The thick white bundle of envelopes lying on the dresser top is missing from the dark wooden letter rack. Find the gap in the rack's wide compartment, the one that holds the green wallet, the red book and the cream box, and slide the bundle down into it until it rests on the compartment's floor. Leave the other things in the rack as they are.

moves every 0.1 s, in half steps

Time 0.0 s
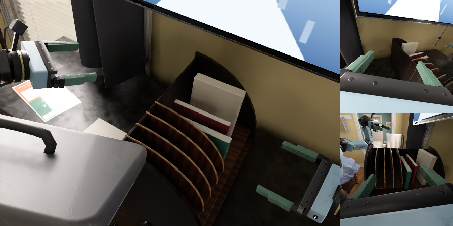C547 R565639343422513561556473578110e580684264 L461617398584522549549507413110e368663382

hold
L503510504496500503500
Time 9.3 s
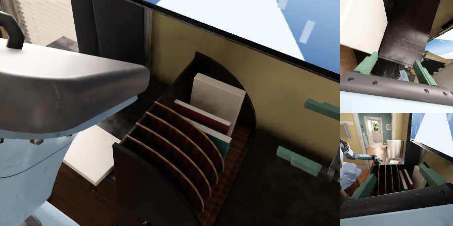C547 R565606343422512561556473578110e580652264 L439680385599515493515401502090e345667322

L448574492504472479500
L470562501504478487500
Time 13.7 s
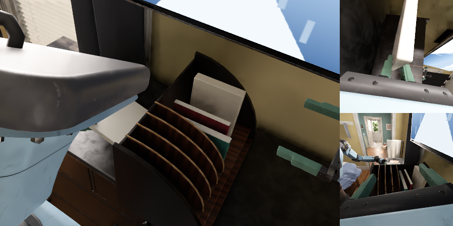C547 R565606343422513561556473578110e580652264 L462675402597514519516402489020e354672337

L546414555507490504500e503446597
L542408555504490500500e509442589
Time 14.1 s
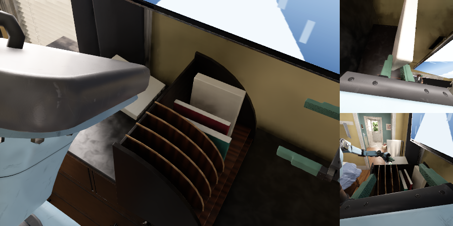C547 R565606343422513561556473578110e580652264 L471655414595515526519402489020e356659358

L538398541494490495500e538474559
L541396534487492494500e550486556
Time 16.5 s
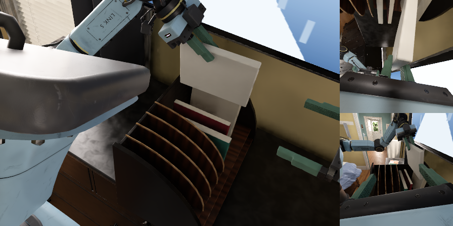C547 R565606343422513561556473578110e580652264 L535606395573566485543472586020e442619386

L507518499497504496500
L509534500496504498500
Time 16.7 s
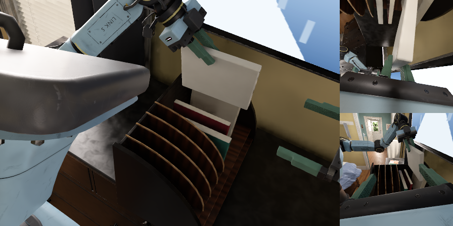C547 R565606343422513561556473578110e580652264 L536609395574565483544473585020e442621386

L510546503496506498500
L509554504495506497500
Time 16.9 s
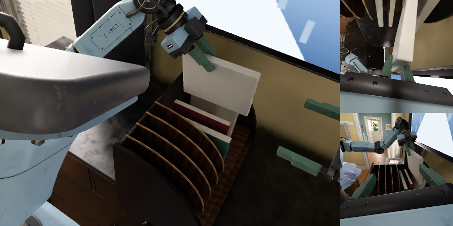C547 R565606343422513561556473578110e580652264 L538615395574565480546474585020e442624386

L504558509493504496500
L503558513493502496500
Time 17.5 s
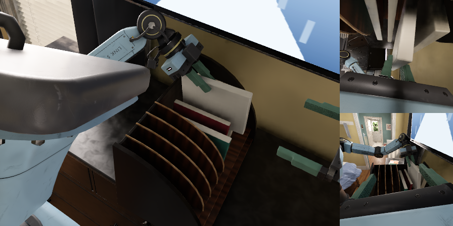C547 R565606343422513561556473578110e580652264 L539635399574562472548482586020e440636385

L509558513488498505500
L510556516491498509500
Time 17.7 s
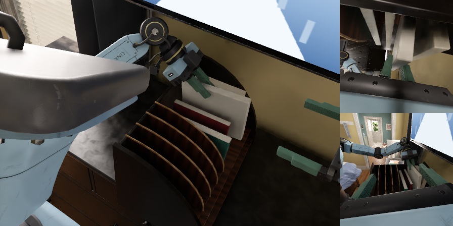C547 R565606343422513561556473578110e580652264 L540642401572563470547487587020e441638384

L508554515493498510500
L503550513492496512500
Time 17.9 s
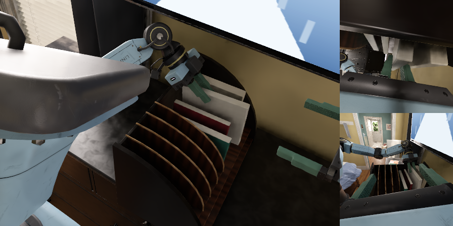C547 R565606343422513561556473578110e580652264 L541647402570564469547490587020e442638383

L498544513494498513500
L496532507496500509500
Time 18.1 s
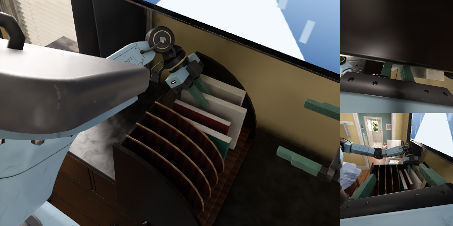C547 R565606343422513561556473578110e580652264 L541653404566567468547496588020e444638382

L496522503497500505500
L497516501498500504500
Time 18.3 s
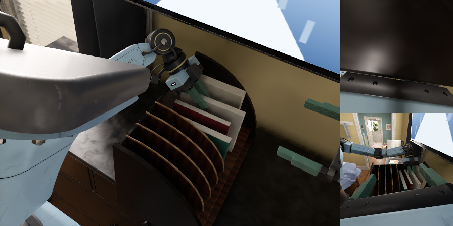C547 R565606343422513561556473578110e580652264 L540655404565568467547497588020e444638382

L497510501499500502500
hold
hold
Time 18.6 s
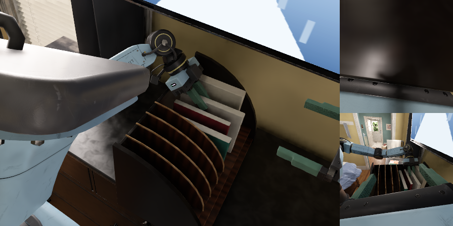C547 R565606343422513561556473578110e580652264 L540656404565569467547497588020e445638382

L499506502
L499508502
L499510502
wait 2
L499504502
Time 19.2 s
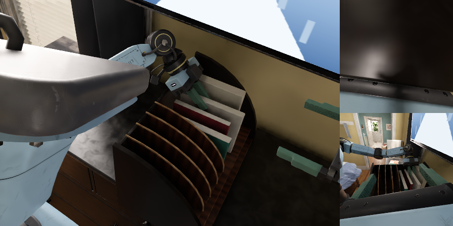C547 R565606343422512561556473578110e580652264 L540656404565569467547497588020e445638382

L499502502499500502514
L499502502499500502508
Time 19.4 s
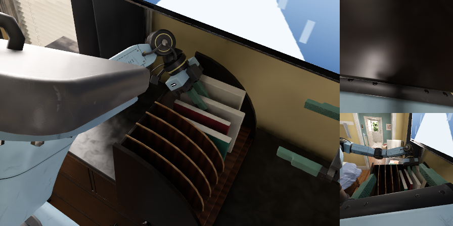C547 R565606343422512561556473578110e580652264 L540656404564569467547498588029e445638382

L501498498
hold
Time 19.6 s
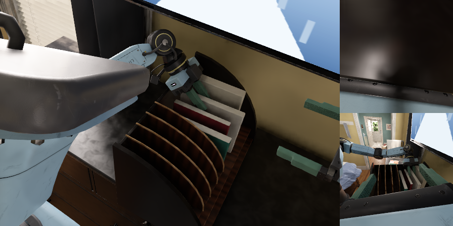C547 R565606343422513561556473578110e580652264 L540656404564569467547498588028e445638382

L500498500
L496490503497500496500
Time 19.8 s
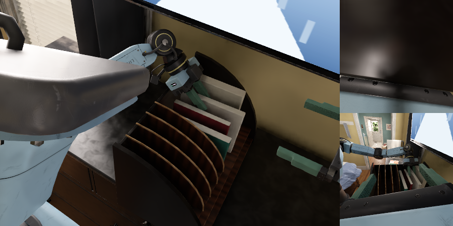C547 R565606343422512561556473578110e580652264 L540656404564569467547498588028e445638382

L491480504496500491500
L486468506494500486500e485512504
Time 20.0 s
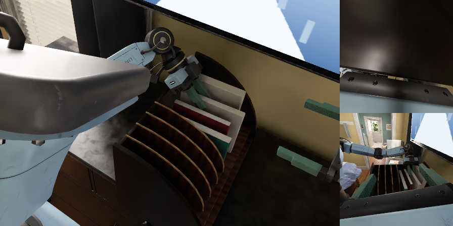C547 R565606343422512561556473578110e580652264 L539654405566566466547498588028e444638382

L483454507491500482500e482512504
L478450504489500481500
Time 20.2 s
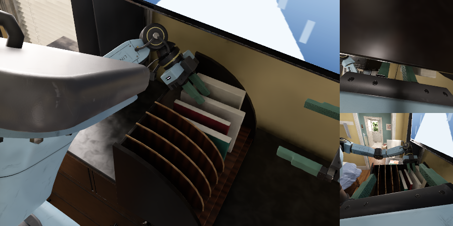C547 R565606343422513561556473578110e580652264 L538650405570562464547498588028e442640383

L470448498489502481500
L457450483493502487500
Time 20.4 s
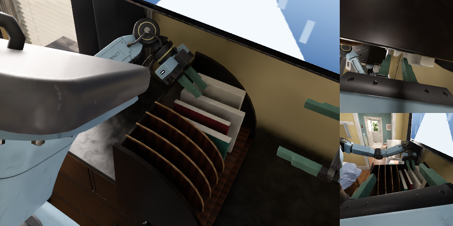C547 R565606343422512561556473578110e580652264 L534643405575554461547498588028e438641384

L446454469496500494540
L438460458499500497540
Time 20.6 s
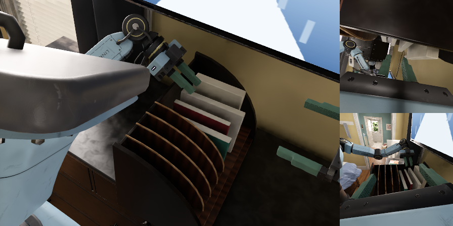C547 R565606343422512561556473578110e580652264 L529638402576551461547498588030e432644385

L433468451500500500540
L430480447499500502540
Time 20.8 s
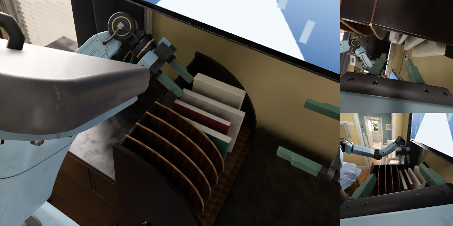C547 R565606343422512561556473578110e580652264 L521634397577551461547497588059e425647386

L434490449499502502540e446532495
L448496461500502500537
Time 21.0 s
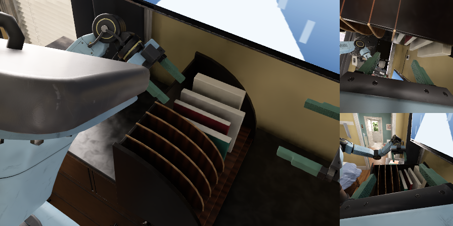C547 R565606343422512561556473578110e580652264 L514632391576551461547498588088e419650386

L467500472
L485502486
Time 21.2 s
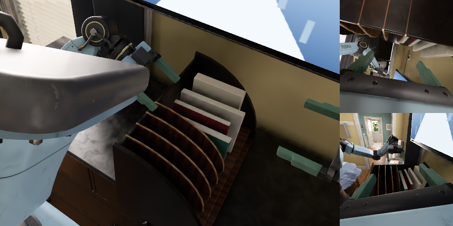C547 R565606343422512561556473578110e580652264 L510632388576551461547497588110e416652385

L495500497
hold
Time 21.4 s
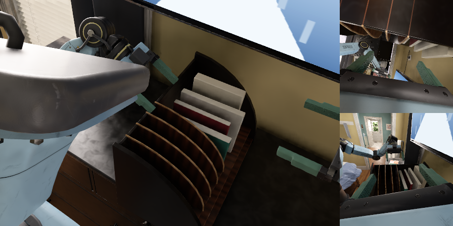C547 R565606343422512561556473578110e580652264 L509632387576551461547498588110e415652385

L500500500
hold
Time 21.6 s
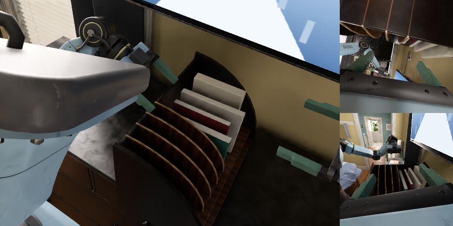C547 R565606343422512561556473578110e580652264 L509632387576551461547498588110e415652385

hold
hold
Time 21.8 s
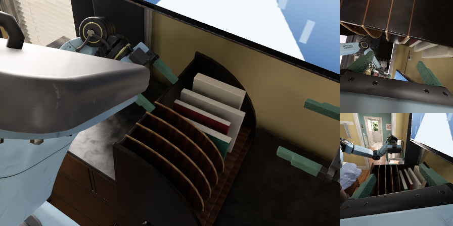C547 R565606343422512561556473578110e580652264 L509632387576551460547498588110e415652385

hold
hold
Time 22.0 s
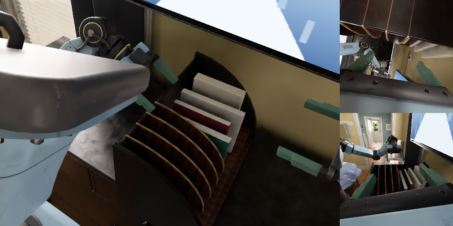C547 R565606343422513561556473578110e580652264 L509632387576551460547498588110e415652385

hold
hold
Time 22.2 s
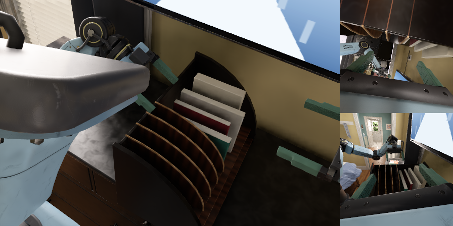C547 R565606343422513561556473578110e580652264 L509632387576551460547498588110e415652385

done
